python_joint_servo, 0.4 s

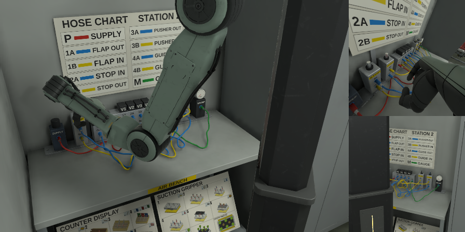R joints 9 18 94 -43 -106 105, 580 -227 163, 28 -17 -94, -53 -85 0, 12, tips 22 34 128, 23 79 131, 8 53 90, -13 48 79. Torso joints 761. Base. Camera -57 642 733, 28 -84 -46, -95 -32 0
arm.servo_j([0.151, 0.313, 1.645, -0.750, -1.858, 1.832])
arm.gripper.move(0.012)
arm.move_thumb(0.022, 0.034, 0.128)
arm.move_index(0.023, 0.079, 0.131)
arm.move_middle(0.008, 0.053, 0.090)
arm.move_ring(-0.013, 0.048, 0.079)
torso.move(0.761)
base.move(0.000, 0.000, 0.000)

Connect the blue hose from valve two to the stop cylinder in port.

arm.servo_j([0.115, 0.126, 2.053, -0.745, -1.896, 1.548])
arm.gripper.move(0.013)
